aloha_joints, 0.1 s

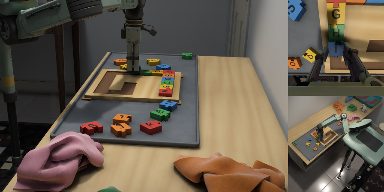R joints 41 109 -86 121 -71 84 78, 605 150 59, 0 0 -100, 2 -100 0, 42. Torso joints 556. Base. Camera 826 -1457 517, -11 93 -34, 99 12 1
[0.715, 1.904, -1.503, 2.104, -1.247, 1.463, 1.364, 0.35, 0.556, 0.000, 0.000, 0.000]

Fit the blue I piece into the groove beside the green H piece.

[0.714, 1.901, -1.509, 2.107, -1.253, 1.459, 1.365, 0.28, 0.556, 0.000, 0.000, 0.000]
